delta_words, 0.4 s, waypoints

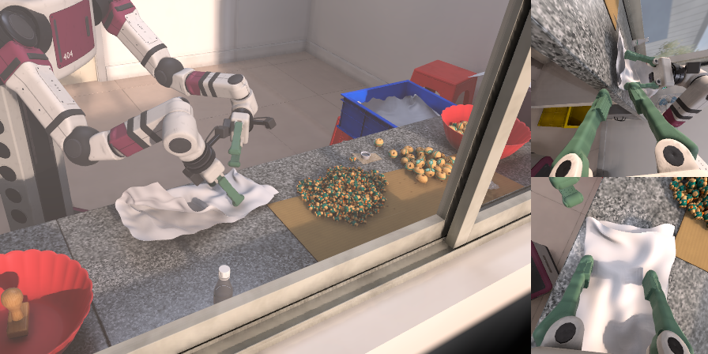R -44 664 927, 42 84 34, 64 -2 -77, 79. L -28 658 1065, -7 24 -97, -1 -97 -24, 28. Camera 1433, 4 56 83, 100 -8 0

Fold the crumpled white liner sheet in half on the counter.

R right 1 down 5 tipaway 0 close 1 L up 4 near 7 tipaway 1
